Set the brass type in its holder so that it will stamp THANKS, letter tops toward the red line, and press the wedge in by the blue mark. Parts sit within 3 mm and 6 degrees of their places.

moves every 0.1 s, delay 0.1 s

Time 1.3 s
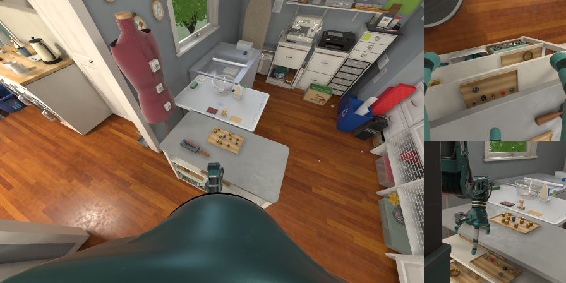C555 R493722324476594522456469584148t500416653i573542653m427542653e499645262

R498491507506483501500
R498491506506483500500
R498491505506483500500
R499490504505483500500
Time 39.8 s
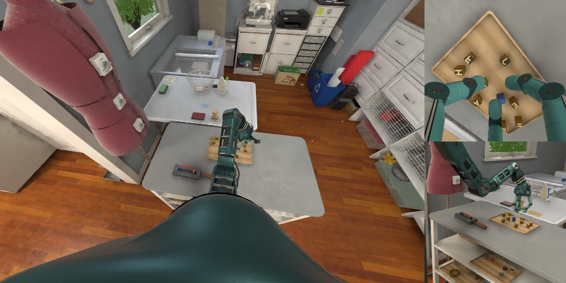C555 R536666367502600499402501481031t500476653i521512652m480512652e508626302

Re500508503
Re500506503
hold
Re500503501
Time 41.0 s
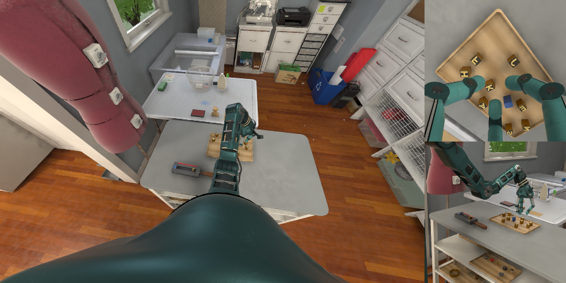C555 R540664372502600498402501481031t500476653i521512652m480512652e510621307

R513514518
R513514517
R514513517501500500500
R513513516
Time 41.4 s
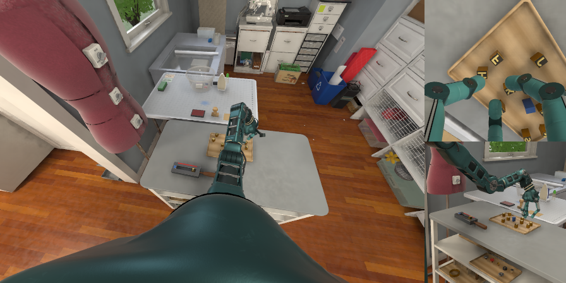C555 R546670380500600499402500481031t500476653i521512652m480512652e514613313

R508508510
R502502503501500500500
hold
hold
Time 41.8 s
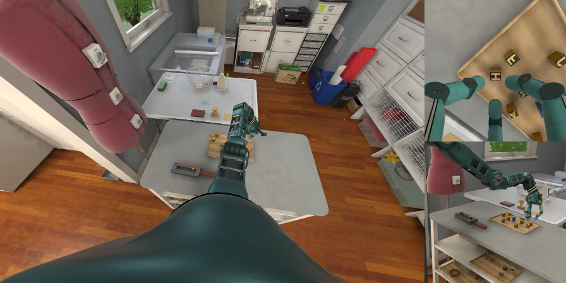C555 R548672382500600499402500481031t500476653i521512652m480512652e515609315

R500504500
R499508501
R499509501
R499509500
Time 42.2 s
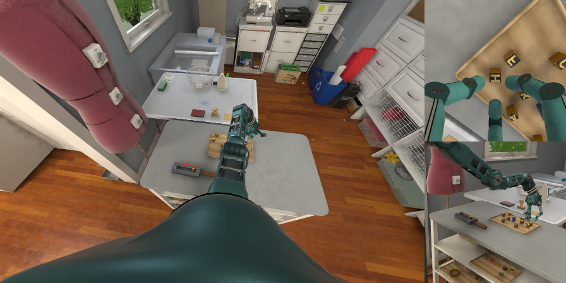C555 R548674382500600499402500481031t500476653i521512652m480512652e515609315

R500509500
R500509500
R500510500
R500509499
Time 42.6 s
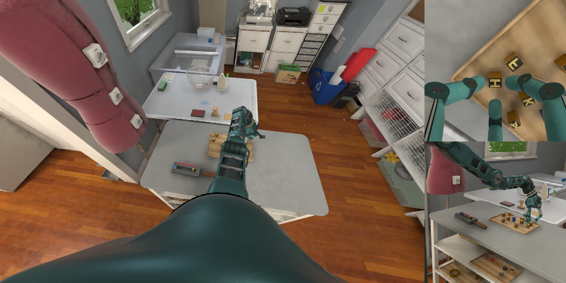C555 R548678382500600499402500481031t500476653i521512652m480512652e516608316

R500505500
hold
hold
hold
Rt500504501i497498501
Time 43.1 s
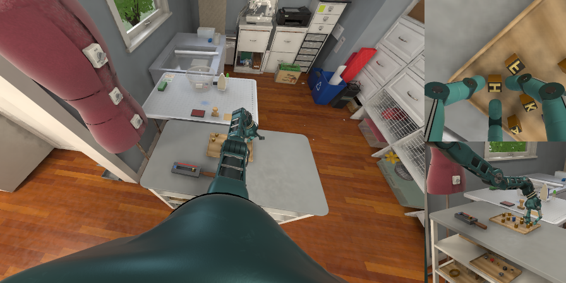C555 R548680382500600500402500481031t500476653i521512652m480512652e516607317

hold
Rt500505500
Rt500505500i497498500
Rt500505500i497498500
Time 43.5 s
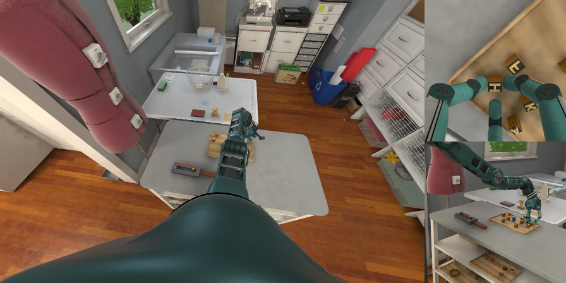C555 R548680382500600500402500481025t500481653i518510653m480512652e516607317

Rt500505500i497498500
Rt500505500i497498500
Rt500505500i497498500
Rt500506499
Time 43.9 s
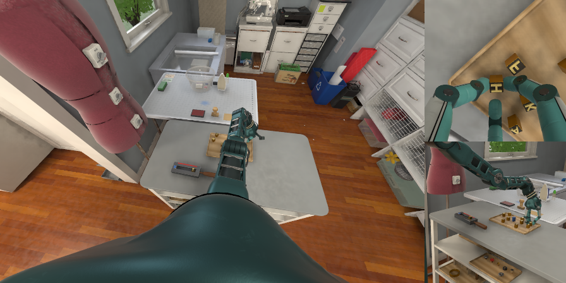C555 R548680382500600500402500481023t500484655i517510654m480512652e516607317

Rt500508497i496498499
Rt500511495
Rt500513494
R500500499
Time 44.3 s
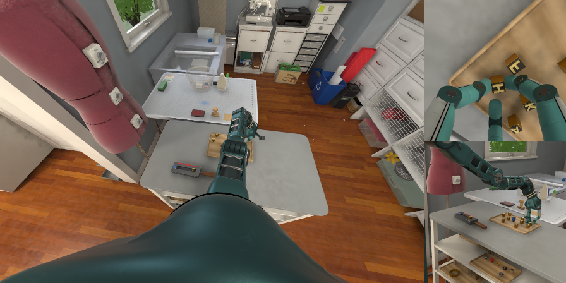C555 R548680382500600500402500481022t500488653i519511655m480512652e516607317

R500498499
R500494500
R500489500
R500485500
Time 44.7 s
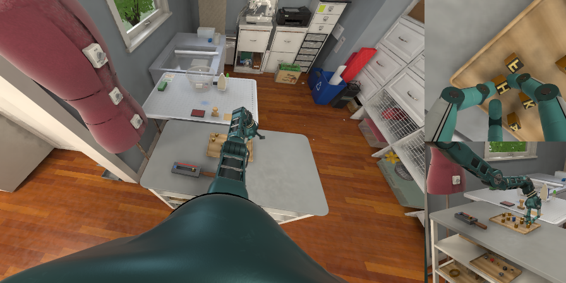C555 R548678382500600500402500481021t500493651i522513657m480512652e515608316

R499482499
R498480498
R491483495500498500500
R483488490500496500500
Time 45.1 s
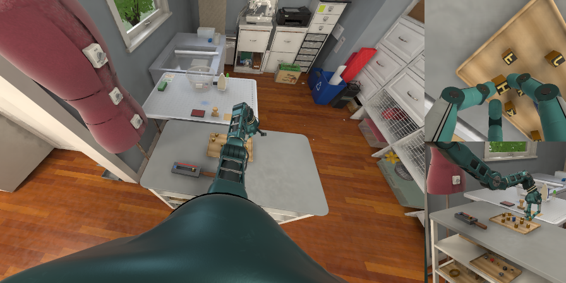C555 R547670382500600500402500481021t500493651i522513657m480512652e515611314

R476493485500495500500
R472497483500495500500
R468499482500494500500
R466499482500494500500
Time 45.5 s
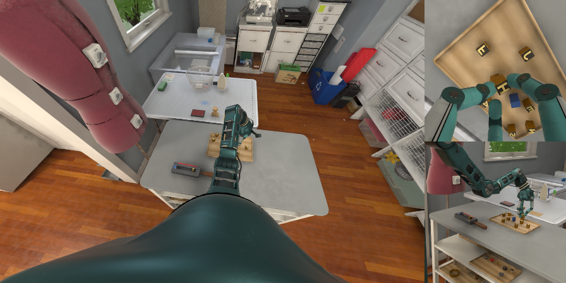C555 R534668374501600501404501472021t500493651i522513657m480512652e508623305

R463499481499494500500
R462499480499493501500
R461499478500493501500
R460499477500493500500
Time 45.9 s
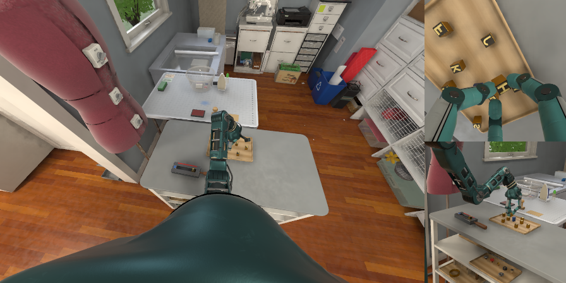C555 R520667366500600501407501464021t500493651i522513657m480512652e502630298

R459500478499493500500
R459501478499493500500
R460500478499492501500
R462500479500492501500
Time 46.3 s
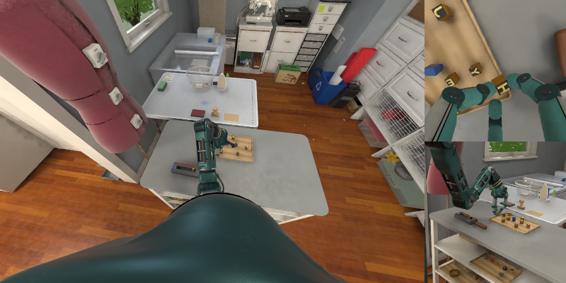C555 R502667356501600501411501454021t500493651i522513657m480512652e494636289

R463499479500493500500
R463499478499494500500
R464499480499494501500
R466500483500494501500
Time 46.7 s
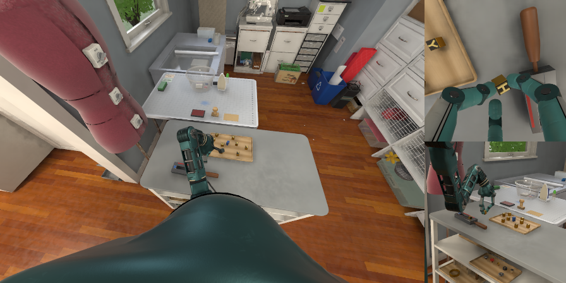C555 R485667347501600501417501445021t500493651i522513657m480512652e489639281

R470500485500494500500
R473501485499495500500
R476500487499496501500
R479499487500496501500
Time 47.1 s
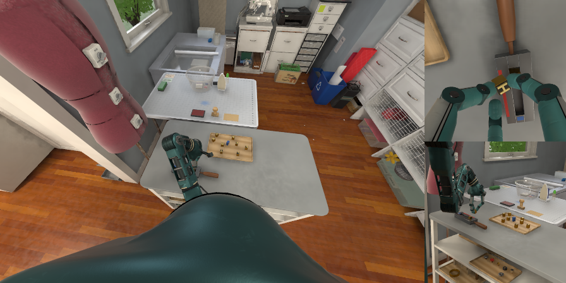C555 R472667340501600501422501438021t500493651i522513657m480512652e485640276

R482500489500496500500
R485502491500497500500
R490504494
R494506497499499501500
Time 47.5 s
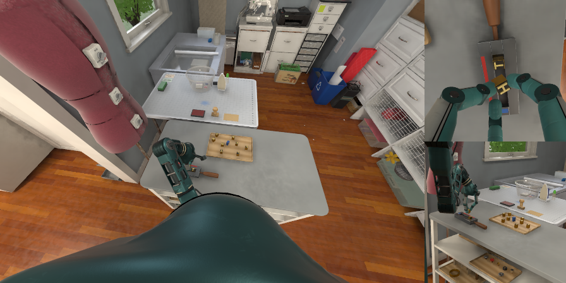C555 R465668335500600501425501434021t500493651i522513657m480512652e482641273

R498505499
hold
hold
hold
hold
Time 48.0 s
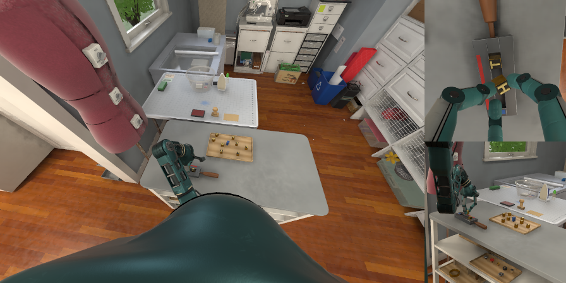C555 R464669335500600500425500433021t500493651i522513657m480512652e482641273

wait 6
R500500500e501494497
Re502490495
R500501500e503487494
Re503486494
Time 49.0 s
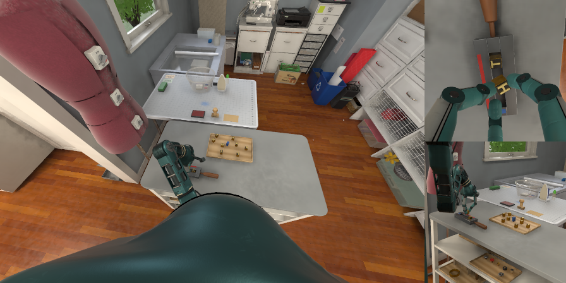C555 R464671335500600500425500434021t500493651i522513657m480512652e483641272

Re503484494
R500500500501500500500e503483494
Re503482494
Re503482495
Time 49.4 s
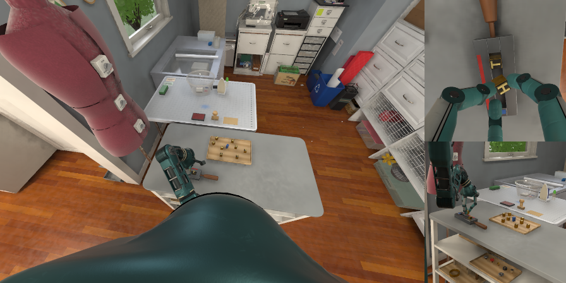C555 R464679335500600501425500434021t500493651i522513657m480512652e484642270

Re502483496
Re502485497
R500499500e501487498
Re501489499
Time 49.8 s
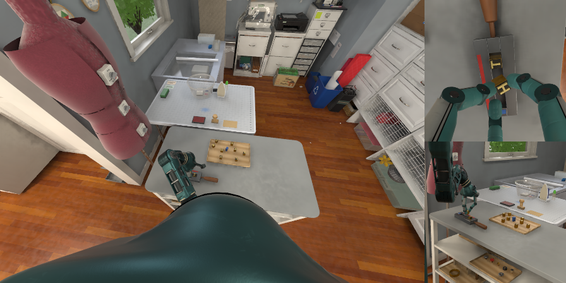C555 R464688335500600501425501434021t500493651i522513657m480512652e485643268

hold
Re500496500
hold
hold
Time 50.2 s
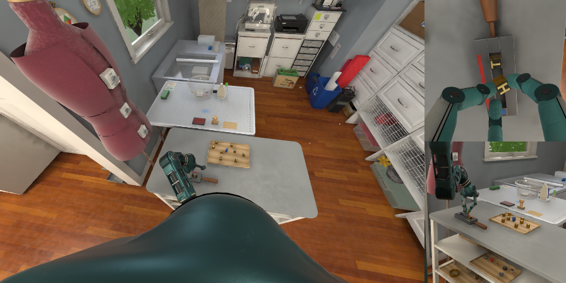C555 R464691335500600501425501434021t500493651i522513657m480512652e486643267

hold
hold
R500500501498502500500
R501501501495505500500
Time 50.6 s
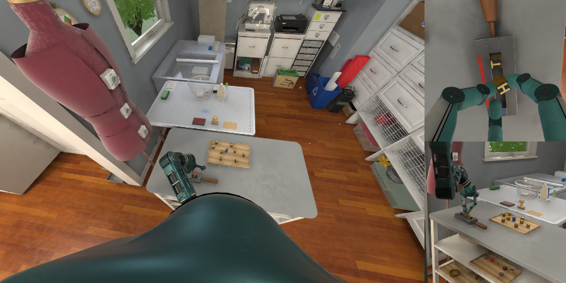C555 R464691335500600500425500434021t500493651i522513657m480512652e485643268

R502502502494506501500
R502503503494505501500
R502503502494505501500
R501502501495506501500
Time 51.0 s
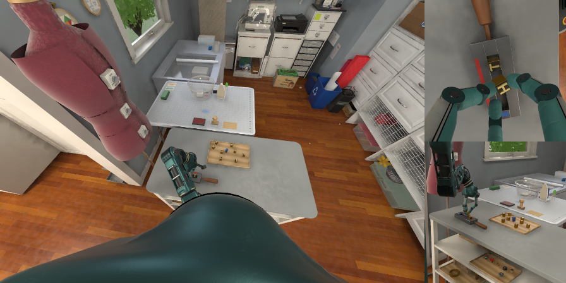C555 R465693335498600491419493441021t500493651i522513657m480512652e484641273

R502502501495506500500
R502502502495506500500
R501502502494506501500
R501502502494505501500
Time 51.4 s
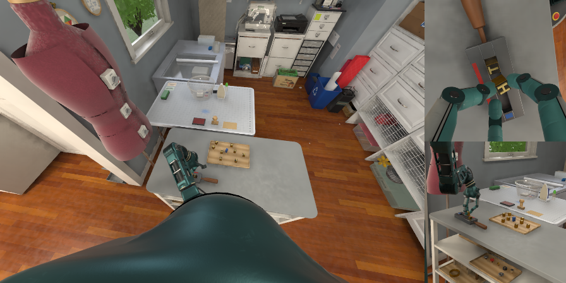C555 R465694336497599484415489449021t500493651i522513657m480512652e483640277

R502502502495505501500
R502502501495506501500
R502502501495506501500
R502502502495505501500
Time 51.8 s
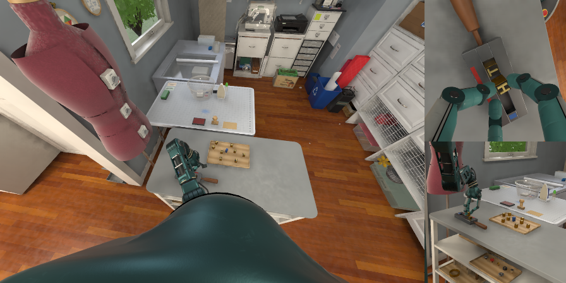C555 R466695336493597475411483459021t500493651i522513657m480512652e482637283

R501502501497503500500
hold
hold
R500499500
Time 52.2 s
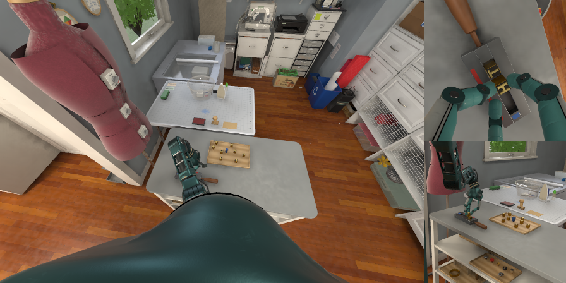C555 R466695336492596473409482462021t500493651i522513657m480512652e482636285

hold
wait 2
R500501500
R500502500
R500502500
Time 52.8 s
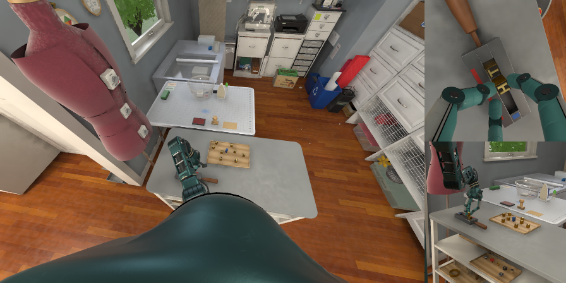C555 R466696337492596473410482461021t500493651i522513657m480512652e482636285

R500502500
hold
hold
hold
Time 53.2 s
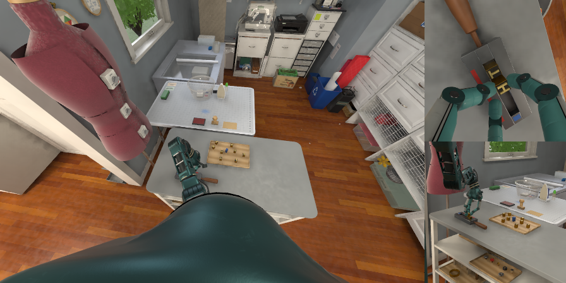C555 R466696337492596473410482461021t500493651i522513657m480512652e482636285

R500501500
hold
R500502500
R500503500
R500503500
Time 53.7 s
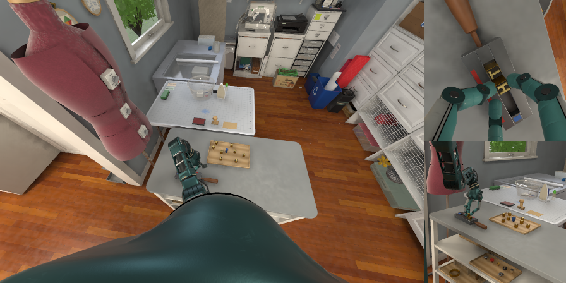C555 R466697337492596473410482461021t500493651i522513657m480512652e482636285

hold
R500501500
hold
hold
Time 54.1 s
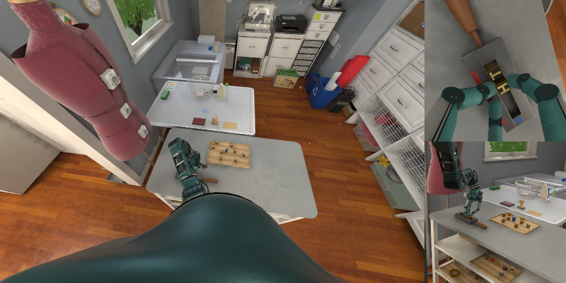C555 R466698337492596473410482461021t500493651i522513657m480512652e482636285

hold
R502499499
R503499499
R504500499
R504500499
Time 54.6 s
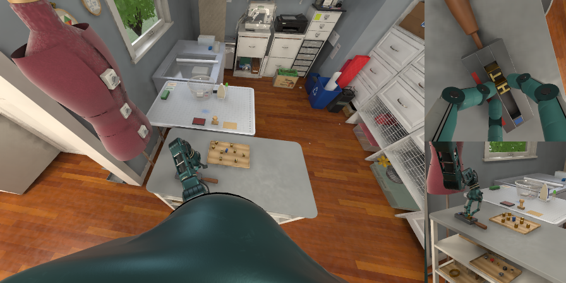C555 R467698336492596473410482461021t500493651i522513657m480512652e482636285

R504500499
R503500500
R502500500
R502499500
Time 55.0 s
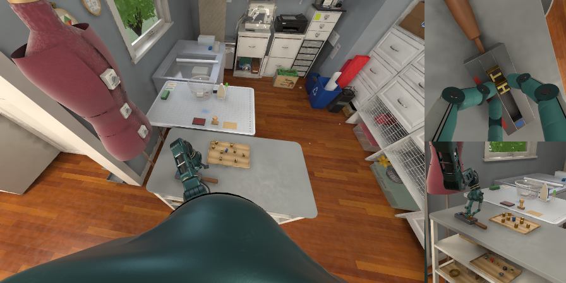C555 R468698336492596473410482461021t500494651i522513657m480512652e483636284

hold
hold
hold
Rt500496499i504502500
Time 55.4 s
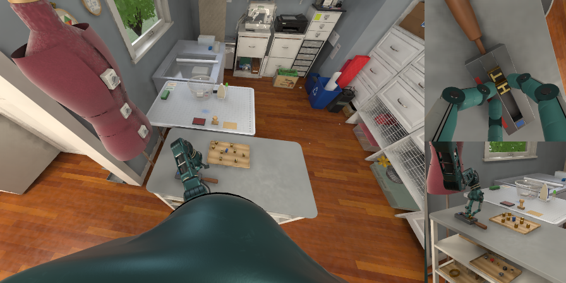C555 R469698336492596473410482461021t500494651i523513657m480512652e483637284

hold
hold
R500500499t500494501i503502500
Rt500495502i503502499
